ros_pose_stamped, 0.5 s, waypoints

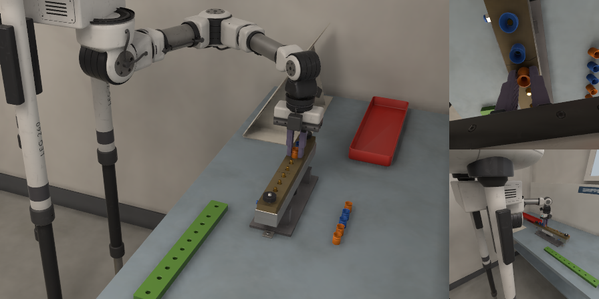R 678 123 118, 1 1 -100, 100 -2 1, 17. Base. Camera 919 -1130 797, -28 83 -47, 94 34 3
pose: {position: {x: 0.6776, y: 0.1227, z: 0.1180}, orientation: {x: 0.715, y: 0.699, z: 0.004, w: 0.000}}
gripper: {position: 0.0168}
base: {forward: 0.0000, left: 0.0000, turn_left: 0.000}

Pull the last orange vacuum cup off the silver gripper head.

pose: {position: {x: 0.7501, y: 0.1209, z: 0.1464}, orientation: {x: 0.716, y: 0.699, z: 0.002, w: 0.002}}
gripper: {position: 0.0000}
base: {forward: 0.0002, left: -0.0004, turn_left: 0.000}
